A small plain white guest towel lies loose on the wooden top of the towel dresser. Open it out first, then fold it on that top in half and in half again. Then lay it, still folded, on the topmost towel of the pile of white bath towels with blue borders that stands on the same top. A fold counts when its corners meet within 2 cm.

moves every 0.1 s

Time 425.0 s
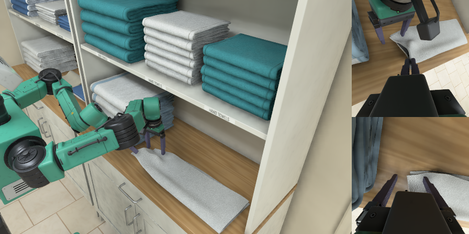C533 R476701486502600503583500444072e458623414 L458686465562578501544465417005e365629513

R503498499506501508500e504504493 L492520505
R503498500506502508482 L492521505501500502500
R503497500505502508500 L492521505
R502498500505501507500 L491520505501499501500
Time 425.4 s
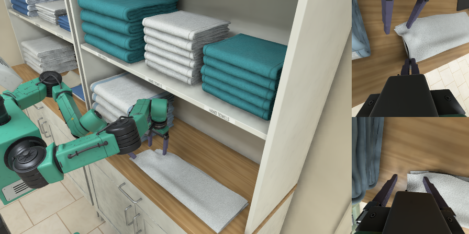C533 R478700486491599511581513442057e460624411 L455695467561579502545467417005e364633514

R499499506504502505500 L490513507501499501500
R494500512 L489505509501499501500
R491500515501502501500 L487502510501498501500
R490500516501503501500 L487502511
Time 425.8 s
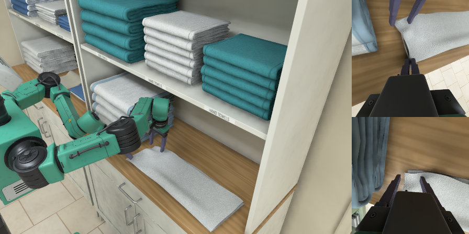C533 R476700491488598513578518440054e459626413 L450698470560580504547469417005e360635515

R491500516501503501500 L488502511501499501500
R492500516501502501497 L488502511501498502500
R492500516501502501497 L488501510501498502490
R492500515501502500500 L489501509501499501525e491497504
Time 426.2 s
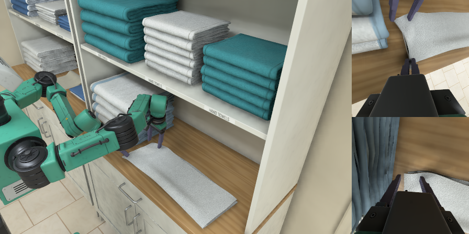C533 R473700497487598514576519438051e456627419 L446699475559581506549470418005e355635518

R494501509 L492500506e494497503
L496499503500499501540e499496502
R498500500 L500494499500500500525
L500491498500500500500
